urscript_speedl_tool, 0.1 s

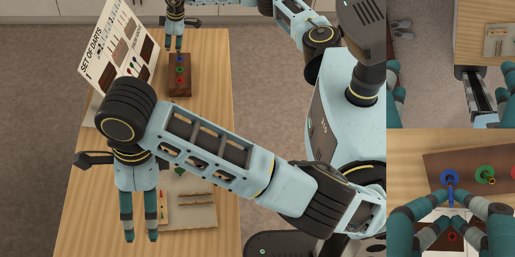R -80 1085 1259, -8 100 2, -9 1 -100, 4, tips 19 -10 132, 19 10 132, -19 7 131, -19 -8 131. L -90 669 396, 0 100 0, -3 0 100, 112, tips 19 66 131, 19 -66 131, -19 -66 131, -19 66 131. Base. Camera 1194, -1 78 63, 100 1 0

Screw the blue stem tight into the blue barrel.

speedl(in_tool([0.005, -0.008, -0.001, 0.00, 0.00, 0.00]), a=5) # right
rq_move(254) # right
set_thumb([-0.002, 0.024, -0.008]) # right
set_index([0.000, -0.031, -0.012]) # right
set_middle([0.000, -0.013, -0.009]) # right
set_ring([0.000, 0.000, 0.000]) # right
speedl(in_tool([0.000, 0.000, 0.000, 0.00, 0.00, 0.00]), a=5) # left
rq_move(0) # left
set_thumb([0.000, 0.000, 0.000]) # left
set_index([0.000, 0.000, 0.000]) # left
set_middle([0.000, 0.000, 0.000]) # left
set_ring([0.000, 0.000, 0.000]) # left
set_base([0.000, 0.000, 0.00])
